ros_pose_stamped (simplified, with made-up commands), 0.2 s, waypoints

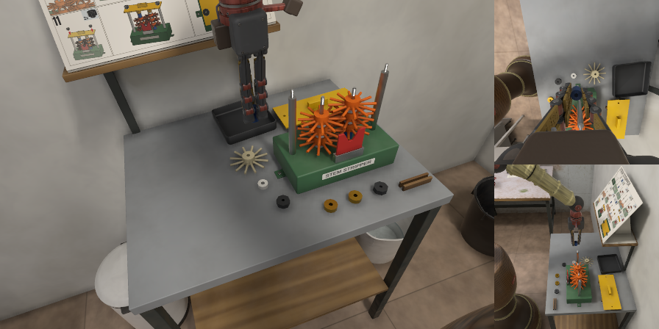R 598 175 218, 1 1 -100, 100 7 1, 21. Base. Camera 125 263 545, 70 -9 -71, -24 -97 -11
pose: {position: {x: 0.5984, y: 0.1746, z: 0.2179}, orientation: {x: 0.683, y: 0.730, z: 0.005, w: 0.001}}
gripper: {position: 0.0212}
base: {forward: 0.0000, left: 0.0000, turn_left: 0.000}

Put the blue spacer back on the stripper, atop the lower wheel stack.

pose: {position: {x: 0.6048, y: 0.1305, z: 0.2530}, orientation: {x: 0.684, y: 0.730, z: 0.000, w: 0.000}}
gripper: {position: 0.0122}
base: {forward: 0.0004, left: 0.0003, turn_left: 0.000}
